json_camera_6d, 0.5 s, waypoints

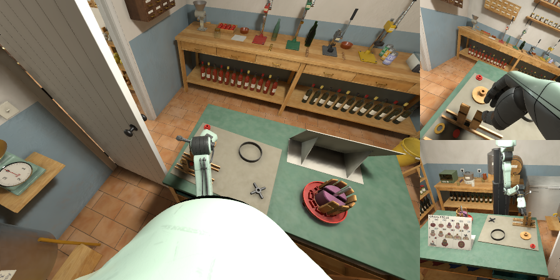R -44 34 856, -22 48 85, 45 -72 53, 18, tips 20 37 148, 30 74 150, 8 75 150, -13 48 80. Base. Camera 895, 0 -59 -80
{"arm": {"position": [-0.044, 0.034, 0.856], "rotation": [-0.865, -0.499, 0.057, 0.451, -0.721, 0.527], "gripper": 0.018, "thumb": [0.020, 0.037, 0.148], "index": [0.030, 0.074, 0.150], "middle": [0.008, 0.075, 0.150], "ring": [-0.013, 0.048, 0.080]}, "base": [0.000, 0.000, 0.000]}

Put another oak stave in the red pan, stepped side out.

{"arm": {"position": [-0.052, 0.040, 0.869], "rotation": [-0.877, -0.479, 0.033, 0.419, -0.731, 0.539], "gripper": 0.018, "thumb": [0.020, 0.037, 0.148], "index": [0.030, 0.076, 0.150], "middle": [0.008, 0.076, 0.150], "ring": [-0.013, 0.048, 0.080]}, "base": [0.000, 0.000, 0.000]}
